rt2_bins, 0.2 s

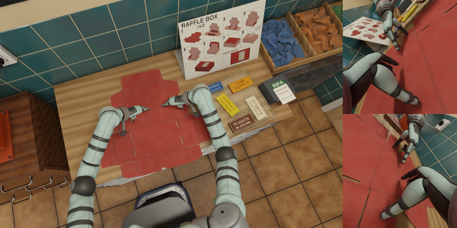R 578 -236 24, 6 13 -99, 44 89 14, 61, tips 13 -10 103, 13 89 104, 5 37 62. L 590 -75 28, 4 -13 -99, -30 94 -13, 60, tips 13 10 103, 13 -89 104, 6 -36 63. Base. Camera 256 -112 1010, 28 -10 -95, -33 -94 1

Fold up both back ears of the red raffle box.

0 128 129 124 128 128 128 62 128 128 128 128 128 128 128 128 128 127 128 120 128 128 128 66 128 128 128 128 128 128 128 128 128 128 128 128
